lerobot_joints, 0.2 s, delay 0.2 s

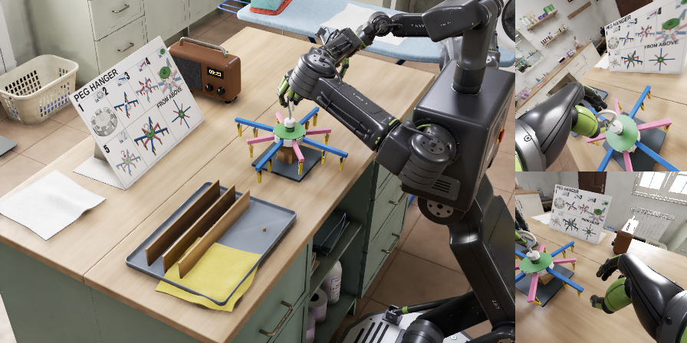R joints 90 80 -90 110 -78 40 -155, 482 -277 171, 0 50 -86, 98 15 9, 38, tips 15 20 124, 24 73 125, 7 74 125, -9 40 66, -21 39 60. L joints 108 -8 -101 82 73 -114 139, 491 -43 208, 23 9 -97, -56 -80 -21, 21, tips 15 -29 125, 24 -65 125, 6 -65 125, -10 -41 66, -21 -39 59. Torso joints 427. Base. Camera -228 1393 1162, 40 -69 -60, -87 -50 0
{"right_j1.pos": 90.2, "right_j2.pos": 80.1, "right_j3.pos": -90.4, "right_j4.pos": 109.9, "right_j5.pos": -78.4, "right_j6.pos": 40.1, "right_j7.pos": -155.4, "right_grip.pos": 40, "right_thumb_x.pos": 14.8, "right_thumb_y.pos": 20.0, "right_thumb_z.pos": 124.1, "right_index_x.pos": 23.6, "right_index_y.pos": 73.3, "right_index_z.pos": 125.0, "right_middle_x.pos": 6.7, "right_middle_y.pos": 73.5, "right_middle_z.pos": 125.3, "right_ring_x.pos": -9.5, "right_ring_y.pos": 40.4, "right_ring_z.pos": 66.2, "right_little_x.pos": -21.1, "right_little_y.pos": 38.7, "right_little_z.pos": 59.8, "left_j1.pos": 108.1, "left_j2.pos": -8.2, "left_j3.pos": -100.8, "left_j4.pos": 81.7, "left_j5.pos": 72.8, "left_j6.pos": -113.8, "left_j7.pos": 138.9, "left_grip.pos": 22, "left_thumb_x.pos": 14.9, "left_thumb_y.pos": -28.6, "left_thumb_z.pos": 124.5, "left_index_x.pos": 24.0, "left_index_y.pos": -64.7, "left_index_z.pos": 125.2, "left_middle_x.pos": 6.3, "left_middle_y.pos": -64.9, "left_middle_z.pos": 125.3, "left_ring_x.pos": -10.3, "left_ring_y.pos": -40.7, "left_ring_z.pos": 65.7, "left_little_x.pos": -21.5, "left_little_y.pos": -39.4, "left_little_z.pos": 59.4, "t1.pos": 427.3, "forward.pos": 0.0, "left.pos": 0.0, "turn_left.pos": 0.0}

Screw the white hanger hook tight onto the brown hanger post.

{"right_j1.pos": 90.2, "right_j2.pos": 80.2, "right_j3.pos": -90.4, "right_j4.pos": 109.9, "right_j5.pos": -78.4, "right_j6.pos": 40.1, "right_j7.pos": -155.5, "right_grip.pos": 41, "right_thumb_x.pos": 14.5, "right_thumb_y.pos": 20.0, "right_thumb_z.pos": 123.8, "right_index_x.pos": 23.6, "right_index_y.pos": 73.4, "right_index_z.pos": 125.0, "right_middle_x.pos": 6.6, "right_middle_y.pos": 73.7, "right_middle_z.pos": 125.3, "right_ring_x.pos": -9.5, "right_ring_y.pos": 40.5, "right_ring_z.pos": 66.3, "right_little_x.pos": -20.7, "right_little_y.pos": 38.9, "right_little_z.pos": 59.1, "left_j1.pos": 108.0, "left_j2.pos": -4.8, "left_j3.pos": -96.3, "left_j4.pos": 79.6, "left_j5.pos": 76.7, "left_j6.pos": -111.0, "left_j7.pos": 127.8, "left_grip.pos": 22, "left_thumb_x.pos": 14.9, "left_thumb_y.pos": -28.6, "left_thumb_z.pos": 124.5, "left_index_x.pos": 24.2, "left_index_y.pos": -64.5, "left_index_z.pos": 125.5, "left_middle_x.pos": 6.7, "left_middle_y.pos": -65.1, "left_middle_z.pos": 125.8, "left_ring_x.pos": -10.3, "left_ring_y.pos": -40.7, "left_ring_z.pos": 65.3, "left_little_x.pos": -21.2, "left_little_y.pos": -39.5, "left_little_z.pos": 58.6, "t1.pos": 427.4, "forward.pos": 0.0, "left.pos": 0.1, "turn_left.pos": 0.0}
